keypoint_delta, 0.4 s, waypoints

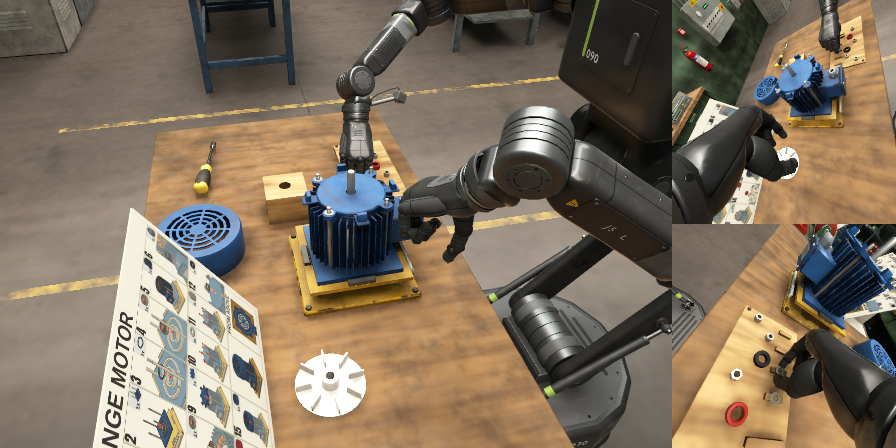R 54 680 982, 0 100 0, 2 0 -100, 3, tips 15 34 124, 16 60 125, 6 44 70, -10 40 62, -21 39 56. L 125 459 509, 0 100 0, 72 0 -69, 22, tips 15 -21 124, 15 -72 125, 6 -44 74, -10 -40 66, -21 -39 59. Base. Camera 702, -1 64 77, 100 1 0

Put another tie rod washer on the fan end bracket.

R500478501501501495501501504t501504499i501495499m500500497r500501498l500501499 L500500500496500503503500497t500500500i500499500m500500500r500500500l500500500
